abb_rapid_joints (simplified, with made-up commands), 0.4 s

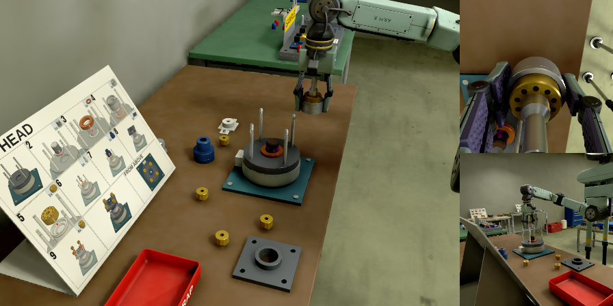R joints 96 105 -75 106 -71 100 -77, 577 -292 142, 0 0 -100, -100 -2 0, 54. Torso joints 616. Base. Camera 451 713 643, 28 -79 -55, -95 -32 -1
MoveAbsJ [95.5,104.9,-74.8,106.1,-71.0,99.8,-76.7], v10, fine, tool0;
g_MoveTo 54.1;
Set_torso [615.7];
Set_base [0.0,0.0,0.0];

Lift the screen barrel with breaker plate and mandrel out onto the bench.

MoveAbsJ [98.9,99.2,-84.3,109.9,-79.4,92.1,-79.3], v300, fine, tool0;
g_MoveTo 43.6;
Set_torso [616.6];
Set_base [-0.1,-0.1,0.0];
